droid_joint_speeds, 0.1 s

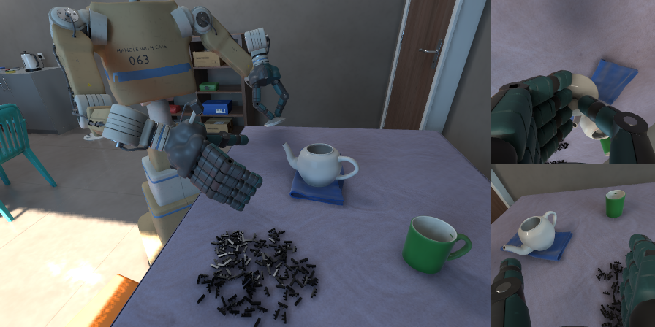R joints 48 7 57 64 -69 41, 731 25 193, 33 82 -47, 85 -47 -23, 156, tips 0 -96 181, 43 94 184, 14 94 184, -14 94 184, -43 94 184. L joints 9 42 133 43 -110 -87, 433 335 180, 34 1 -94, 44 88 17, 7, tips 0 21 180, 43 -12 183, 14 -12 183, -14 -12 183, -43 -12 183. Torso joints 503. Camera 1206 -224 490, -77 42 -49, 51 86 -7

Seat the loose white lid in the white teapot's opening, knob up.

[0.00, 0.00, 0.01, 0.00, 0.00, 0.00, 0.00, 0.000, 0.000, 0.000, 0.000, 0.000, 0.000, 0.000, 0.000, 0.000, 0.000, 0.000, 0.000, 0.000, 0.000, 0.000, 0.52, -0.19, -0.49, -0.14, -0.03, 0.01, 1.00, 0.000, 0.000, 0.000, 0.000, 0.000, 0.000, 0.000, 0.000, 0.000, 0.000, 0.000, 0.000, 0.000, 0.000, 0.000, 0.000]
